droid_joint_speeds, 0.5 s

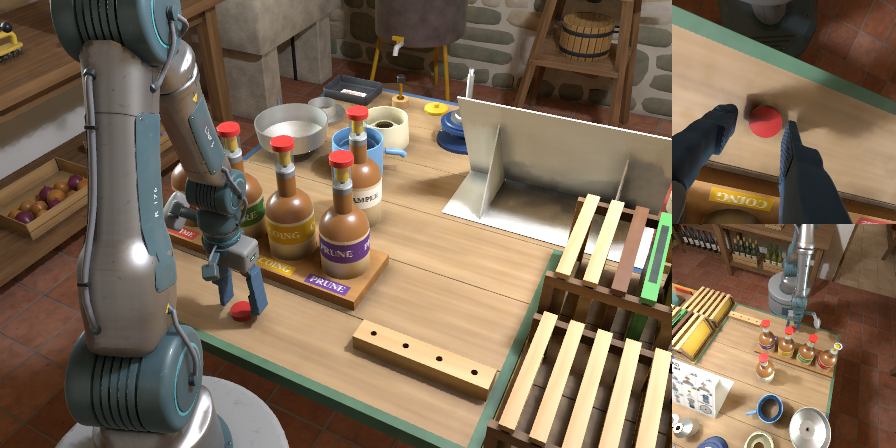R joints 3 21 139 12 19 7, 386 1 35, 3 7 -100, 36 93 8, 54. Torso joints 89. Base. Camera -410 -293 829, 79 9 -61, 8 -100 -4

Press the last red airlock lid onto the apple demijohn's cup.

[0.00, 0.11, 0.00, 0.08, -0.10, -0.09, 0.61, 0.000, 0.000, 0.000, 0.000]
